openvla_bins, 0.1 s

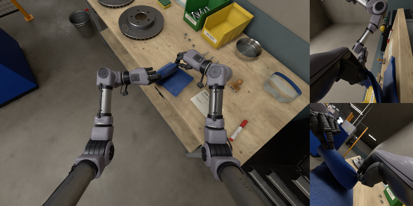R 124 -204 705, -40 -11 91, -61 -71 -35, 0, tips 16 42 123, 21 57 125, 5 54 123, -12 43 56, -28 40 51. L 17 -128 672, 80 -28 52, -59 -23 78, 0, tips 16 -33 126, 21 -49 125, 5 -48 125, -12 -43 56, -28 -40 51. Base. Camera 679, 0 -36 -93

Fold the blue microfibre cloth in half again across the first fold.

128 128 128 128 128 128 0 128 128 128 128 128 128 128 128 128 128 128 128 128 128 128 128 128 128 129 128 128 0 128 128 128 128 128 128 128 128 128 128 128 128 128 128 128 124 125 128
